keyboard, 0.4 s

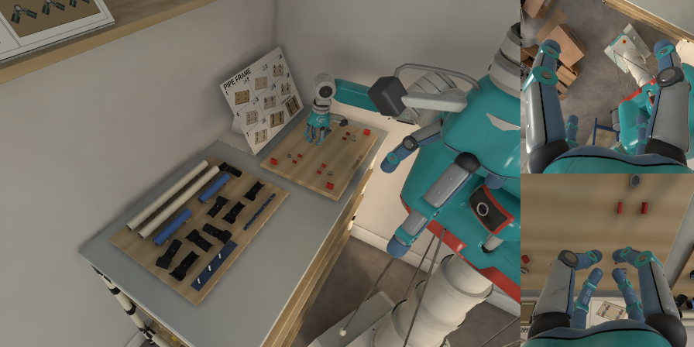R 208 701 898, 0 100 0, -98 0 -20, 22, tips 0 -18 123, 18 0 123, 0 18 124, -18 0 123. L 179 223 182, 0 100 0, -53 0 85, 126, tips 0 73 123, 73 0 123, 0 -73 123, -73 0 123. Base. Camera 1616, 0 70 72, 100 0 0

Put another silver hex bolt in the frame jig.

R> a90 r4 s80 x1
